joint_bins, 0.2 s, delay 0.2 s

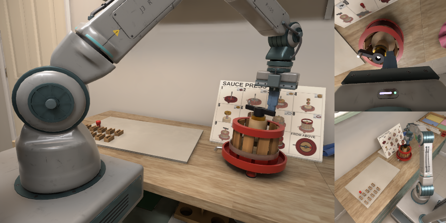R joints 44 39 5 76 -3 65 -24, 511 -397 205, 0 0 -100, -27 -96 0, 0. Torso joints 581. Base. Camera -193 -337 344, 89 38 -24, 40 -91 4

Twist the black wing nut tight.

128 126 128 131 128 127 128 0 128 128 128 128
